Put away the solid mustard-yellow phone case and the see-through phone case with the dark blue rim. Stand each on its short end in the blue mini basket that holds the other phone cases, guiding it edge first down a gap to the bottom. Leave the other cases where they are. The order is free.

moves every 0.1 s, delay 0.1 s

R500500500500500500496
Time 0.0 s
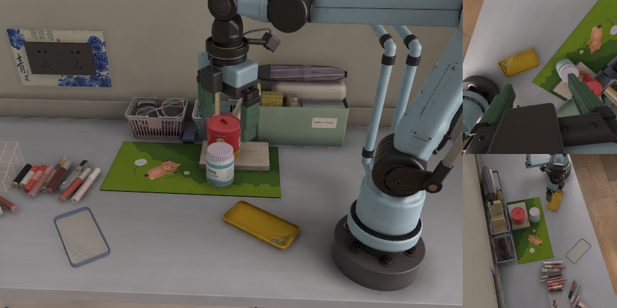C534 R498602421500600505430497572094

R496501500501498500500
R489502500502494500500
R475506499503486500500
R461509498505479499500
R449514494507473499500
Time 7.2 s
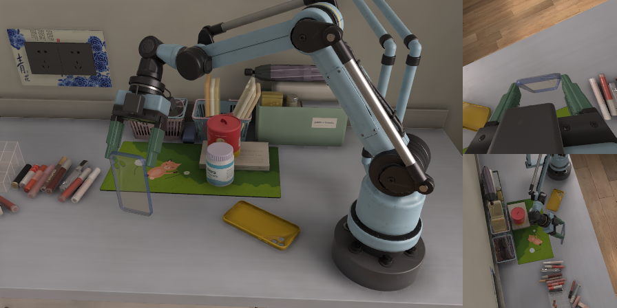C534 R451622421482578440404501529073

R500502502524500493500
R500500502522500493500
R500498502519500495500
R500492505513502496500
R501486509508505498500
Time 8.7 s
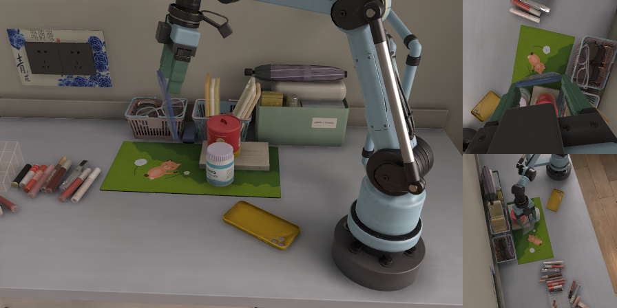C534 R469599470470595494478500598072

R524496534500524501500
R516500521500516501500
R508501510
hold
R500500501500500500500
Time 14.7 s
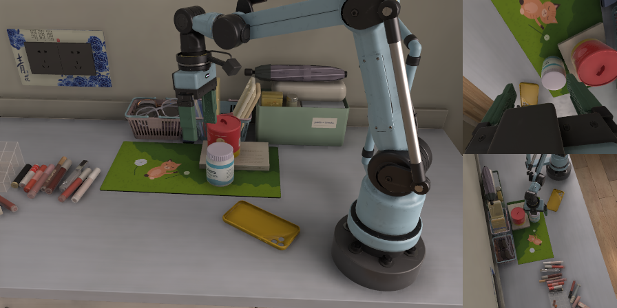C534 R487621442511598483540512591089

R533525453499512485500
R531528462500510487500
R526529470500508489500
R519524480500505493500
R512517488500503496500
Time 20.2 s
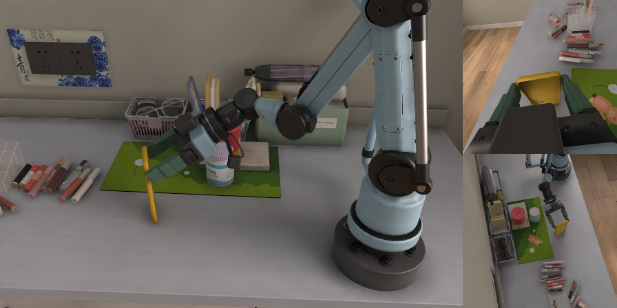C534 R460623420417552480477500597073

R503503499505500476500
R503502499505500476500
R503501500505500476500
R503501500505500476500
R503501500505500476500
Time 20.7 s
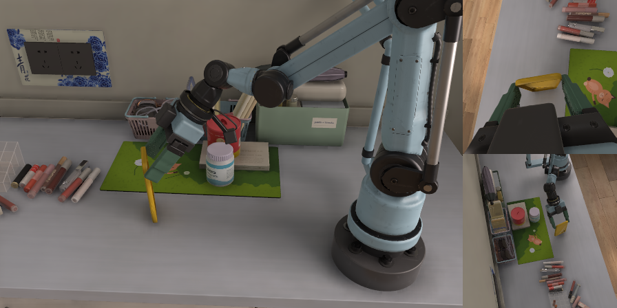C534 R460623420442580486477500597073

R503500500505500476500
R503500500505500476500
R502500500505500476500
R502500500505500478500
R502498500505500480500
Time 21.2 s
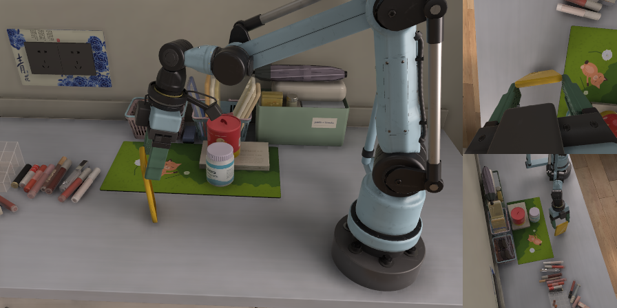C534 R461623421476597494477500597073

R502493502503500485500
R502487506502501490500
R504478516500502496500
R507471527500503500500
R512468540499504503500
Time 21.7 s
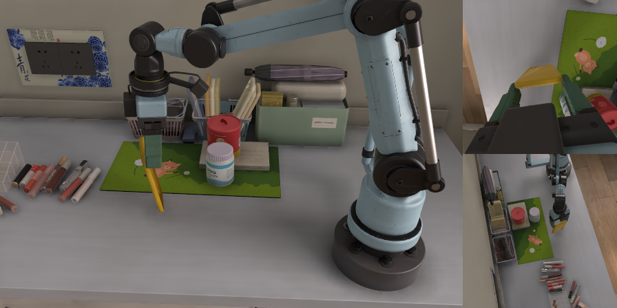C534 R462617425494600498479501598072

R517467550499506504500
R522467555498507504500
R526467555499507504500
R530469554499506504500
R533473553500506505500
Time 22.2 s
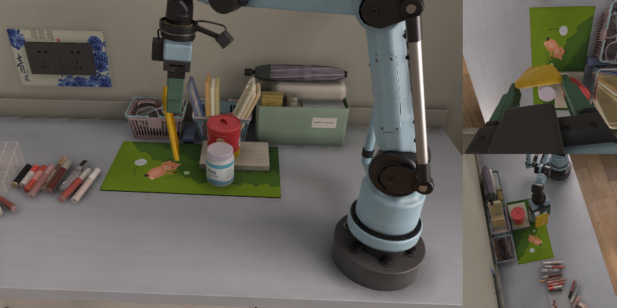C534 R472600449487599496489502599072

R537480551501507505500
R541486550501507505500
R542492546501507504500
R539496539502506504500
R531498528502505503500
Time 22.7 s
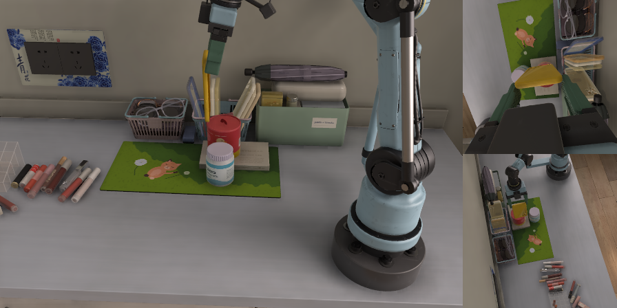C534 R491593473479598498499502600072

R521499518
R511500508
R504500503500501500500
hold
hold
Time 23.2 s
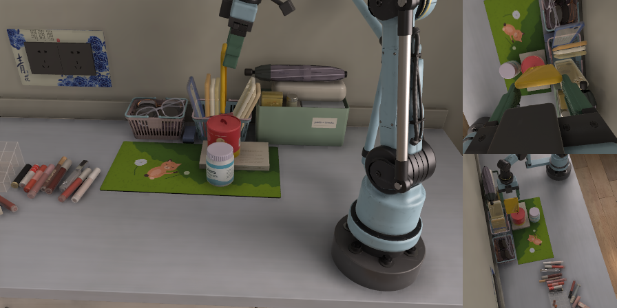C534 R498592479476597501503500600072

R500501506
R501501515
R502502529500500499500
R502504539
R503510542
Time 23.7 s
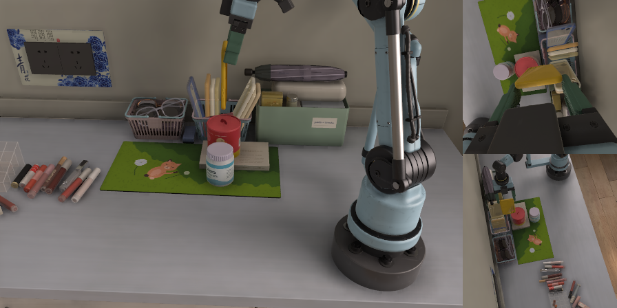C534 R499593487477597500503501600072

R502516538
R501525528
R499531518
R497534509
R497534503
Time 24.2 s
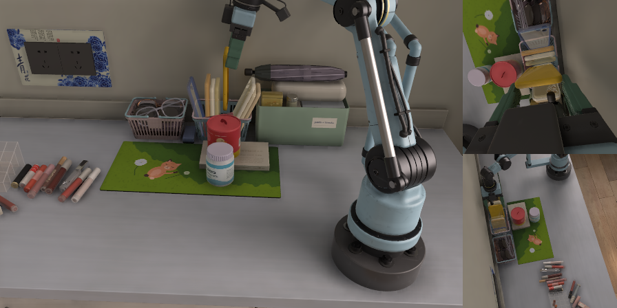C534 R499603501477597500503500600072

R497532501500500499500
R497529500
R497524500
R497520500
R498516500
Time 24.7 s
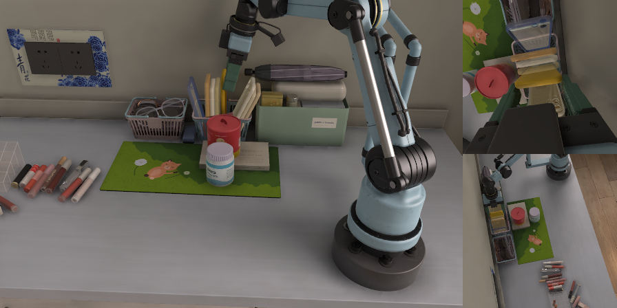C534 R498618502478597501504500600072

R498512500
R499508500500500499500
R499504500
R500502500
hold
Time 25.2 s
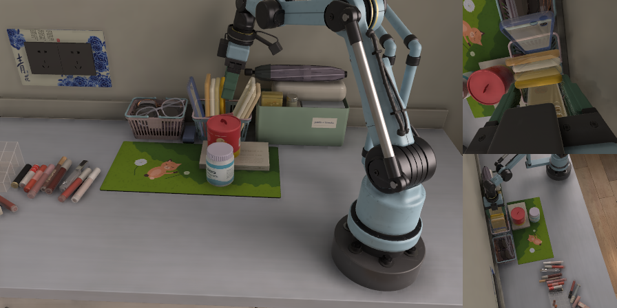C534 R497622502479598501504500600072

hold
R500501500500500500514
R500501500500500500512
hold
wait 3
R500497500
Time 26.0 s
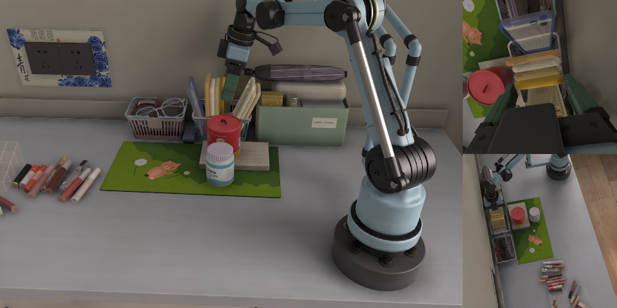C534 R497622502479598501504500600084

R500492500
R500483499
R500474498
R499468492
R498467483
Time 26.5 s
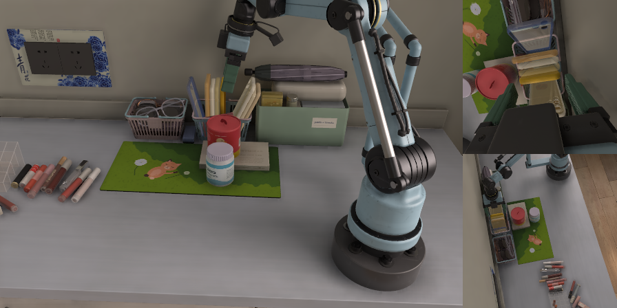C534 R497615501479598501504500600084

R498471469
R498476456
R498481449
R498485449
R499488456
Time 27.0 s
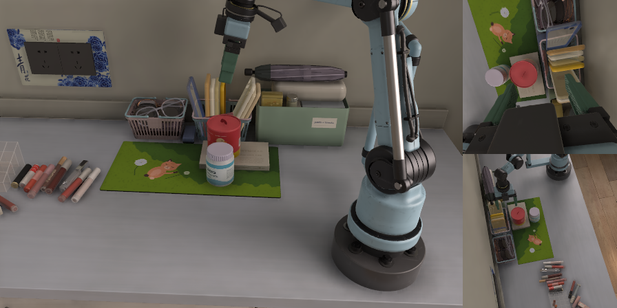C534 R496602483478598501504500600084

R500492468
R500495482
R500498492
hold
hold
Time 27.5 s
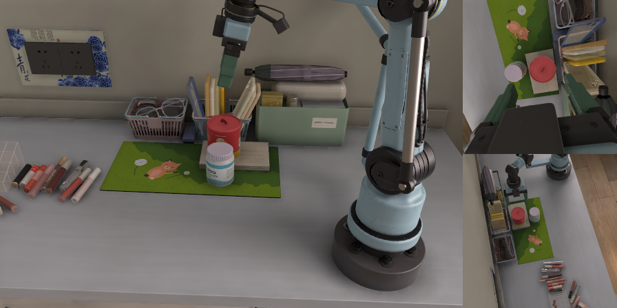C534 R496599471479598501504500600084

hold
hold
hold
hold
hold
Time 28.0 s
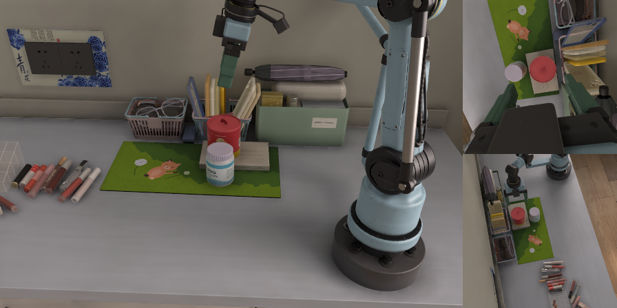C534 R496599471479598501504500600084

hold
hold
hold
hold
hold
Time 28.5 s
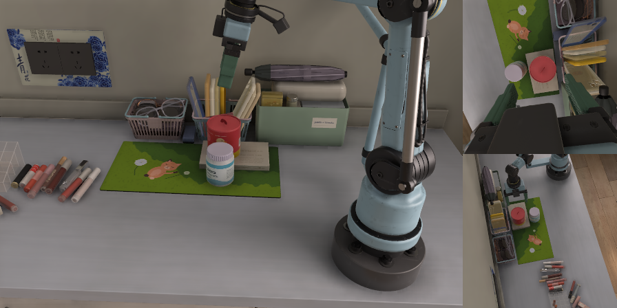C534 R496599472479598501504500600084

done
